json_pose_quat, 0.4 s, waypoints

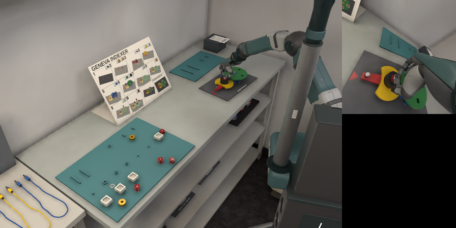R 591 445 66, 0 0 -100, 78 62 0, 6, tips 17 32 107, 18 60 108, 7 45 64. Base. Camera -959 338 960, 77 21 -60, 25 -97 -1
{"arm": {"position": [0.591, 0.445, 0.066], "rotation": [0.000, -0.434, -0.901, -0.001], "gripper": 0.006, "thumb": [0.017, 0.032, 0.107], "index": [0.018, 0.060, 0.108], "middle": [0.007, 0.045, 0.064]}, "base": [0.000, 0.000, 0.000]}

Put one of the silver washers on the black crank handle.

{"arm": {"position": [0.591, 0.445, 0.061], "rotation": [0.001, -0.431, -0.902, 0.000], "gripper": 0.000, "thumb": [0.018, 0.034, 0.105], "index": [0.018, 0.056, 0.106]}}
